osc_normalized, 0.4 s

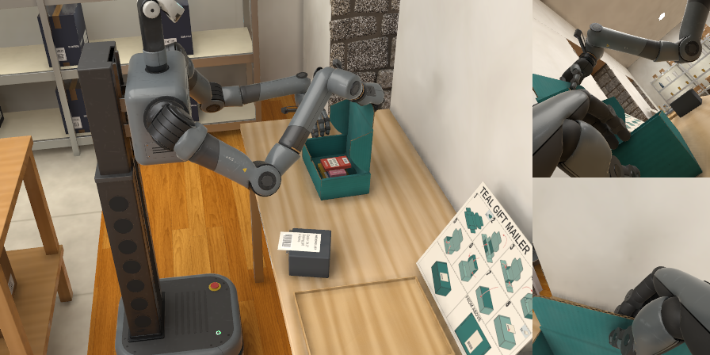R 669 8 1079, -1 61 -79, 100 7 4, 0, tips 17 40 122, 24 53 124, 6 53 124, -13 52 121. L 554 174 871, 9 -79 -61, -7 60 -79, 31, tips 17 -23 124, 26 -70 125, 6 -71 125, -15 -70 121. Base. Camera 181 -1681 2021, 8 81 -57, 99 -12 -3

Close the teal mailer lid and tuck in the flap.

[-0.088, -0.006, -0.011, 0.025, -0.420, -0.010, 1.00, 0.000, 0.000, 0.000, 0.000, 0.000, 0.000, 0.000, 0.000, 0.000, 0.000, 0.000, 0.000, 0.000, 0.000, 0.000, 0.000, 0.000, 0.000, 0.66, 0.000, 0.000, 0.000, 0.000, 0.000, 0.000, 0.000, 0.000, 0.000, 0.000, 0.000, 0.000, 0.000, 0.000, 0.000]
